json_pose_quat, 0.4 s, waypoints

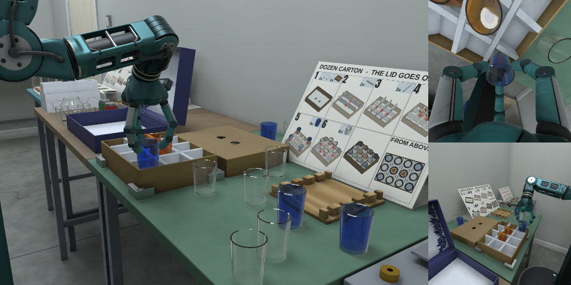R 287 34 111, 0 0 -100, -20 -98 0, 47, tips 0 -31 152, 28 16 152, -28 16 152. Base. Camera -220 -672 363, 69 67 -28, 70 -71 0
{"arm": {"position": [0.287, 0.034, 0.111], "rotation": [0.002, -0.995, 0.100, 0.001], "gripper": 0.047, "thumb": [0.000, -0.031, 0.152], "index": [0.028, 0.016, 0.152], "middle": [-0.028, 0.016, 0.152]}, "base": [0.000, 0.000, 0.000]}

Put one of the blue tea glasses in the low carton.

{"arm": {"position": [0.286, 0.034, 0.101], "gripper": 0.032, "thumb": [0.000, -0.024, 0.150], "index": [0.019, 0.010, 0.149], "middle": [-0.018, 0.009, 0.148]}, "base": [-0.001, 0.000, 0.000]}
